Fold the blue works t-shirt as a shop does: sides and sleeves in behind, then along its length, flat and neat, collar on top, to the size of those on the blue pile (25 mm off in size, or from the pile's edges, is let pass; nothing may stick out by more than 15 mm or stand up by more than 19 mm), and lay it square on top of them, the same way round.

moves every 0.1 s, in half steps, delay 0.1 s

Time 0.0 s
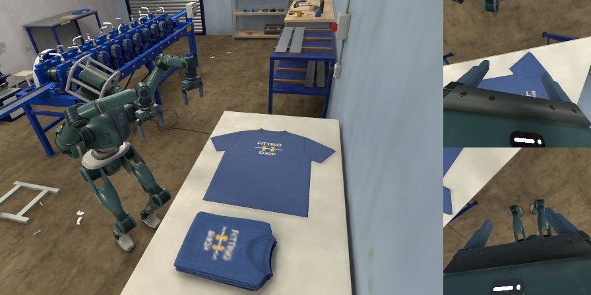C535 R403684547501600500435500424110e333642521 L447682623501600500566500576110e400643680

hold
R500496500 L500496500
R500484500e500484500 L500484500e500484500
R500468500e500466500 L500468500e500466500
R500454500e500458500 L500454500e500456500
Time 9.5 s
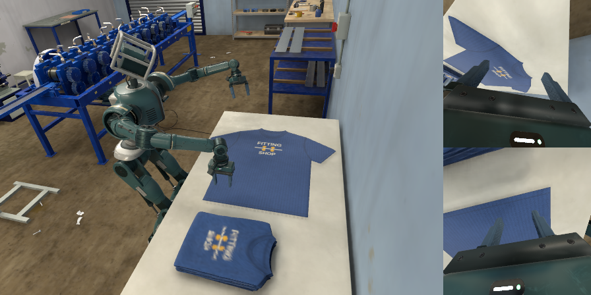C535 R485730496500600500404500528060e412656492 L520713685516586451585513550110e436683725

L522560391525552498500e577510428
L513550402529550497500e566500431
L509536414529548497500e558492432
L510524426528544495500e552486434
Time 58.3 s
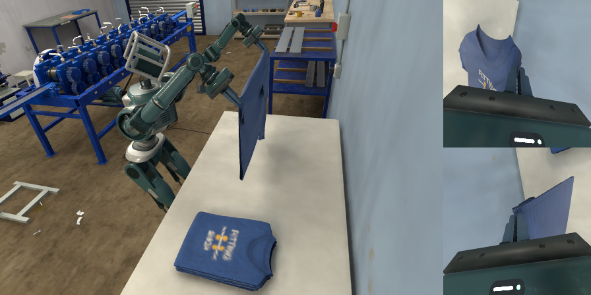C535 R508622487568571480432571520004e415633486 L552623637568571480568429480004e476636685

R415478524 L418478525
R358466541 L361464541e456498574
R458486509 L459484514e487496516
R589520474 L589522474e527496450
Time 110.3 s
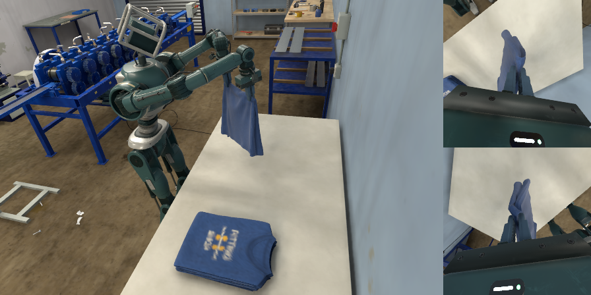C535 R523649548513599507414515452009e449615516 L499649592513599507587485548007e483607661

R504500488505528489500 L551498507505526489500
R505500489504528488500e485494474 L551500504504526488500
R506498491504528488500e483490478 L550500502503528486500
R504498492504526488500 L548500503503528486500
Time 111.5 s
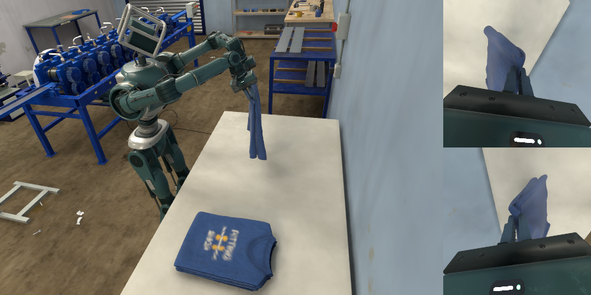C535 R526649544545589497411545507008e441612503 L531649593544590497589456492007e485612666

R503500501497518488500 L534500496498518487500
R501500502497516488500 L531500496497516488500
R503498501497514488500 L527500496497514488500
R503498501498512489500 L522498497498512489500
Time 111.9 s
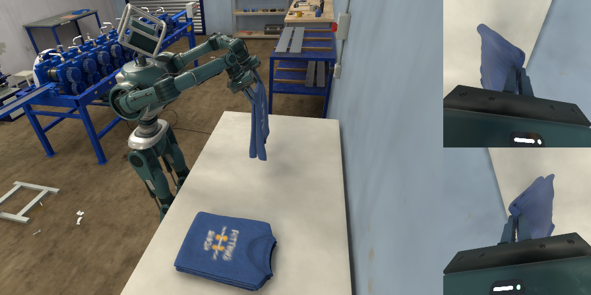C535 R527649544552584488418553519008e440610503 L538649592552585488583447482007e485615668

R501500502498508494500 L513500498498508494500
hold
hold
hold
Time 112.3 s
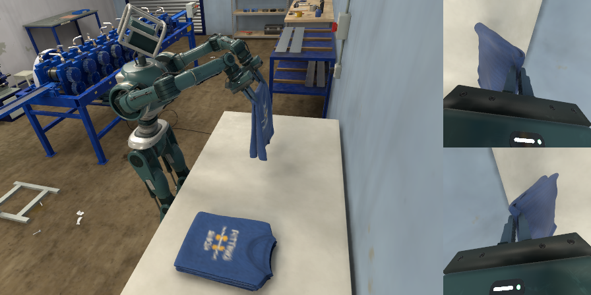C535 R527649544555582484422558523008e440609504 L541649592555582484579443477007e486616670

hold
hold
hold
hold
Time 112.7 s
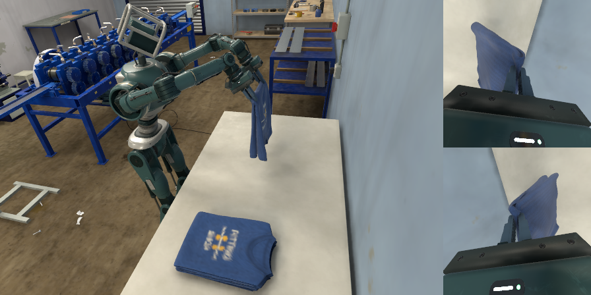C535 R527649544555582484421558523008e440609504 L541649592555582484579443477007e486616670

hold
hold
B500499500
B500497500
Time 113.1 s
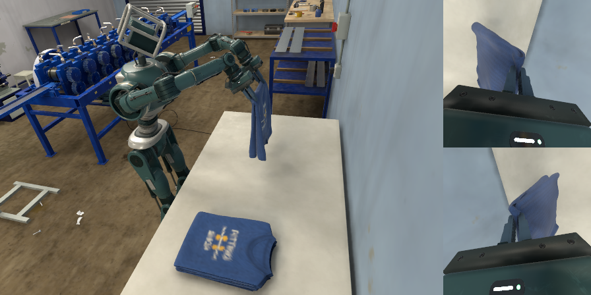C535 R527649544555582484421558523008e440609504 L541649592555582484579443478007e486616670

B500495500
B500493500
B500490500
B500488500
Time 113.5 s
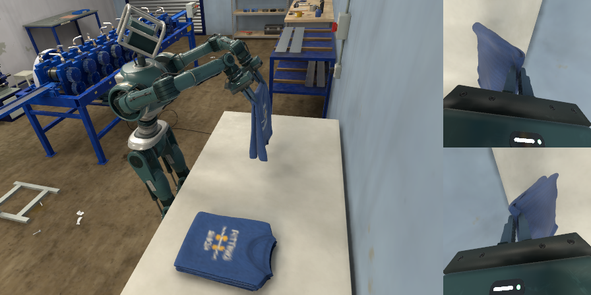C535 R527649542555582484421558523008e439609502 L541649590555582484579443478007e485616668

B501486500
B501484500
B501482500
B501480500
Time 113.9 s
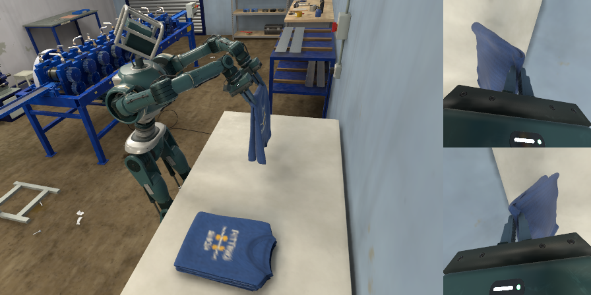C535 R525649536555582484421558523008e438609496 L539649584555582484579443478007e484616662

B501478500
B500476500
B501474500
B501472500
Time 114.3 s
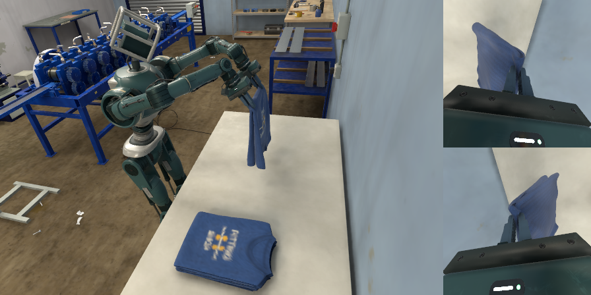C535 R523649527555582484421558523008e435609487 L537649575555582484579443478007e481616653

B501471500
B501469500
B501468500
B501467500
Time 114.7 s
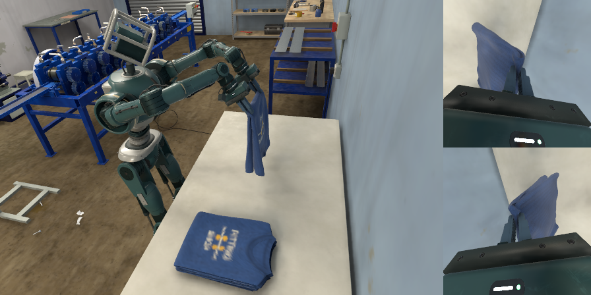C535 R520649514555582484421558523008e432609474 L534649562555582484579443478007e478616640

B502466500
B502464501
B502463501
B501463500
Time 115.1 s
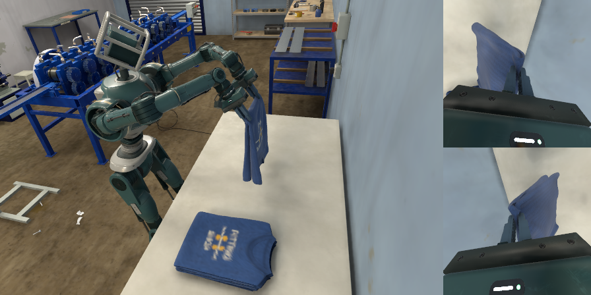C535 R517649500555582484421558522008e429609459 L530649548555582484579443478007e474616626

B501462500
B501461500
B502461500
B502461500
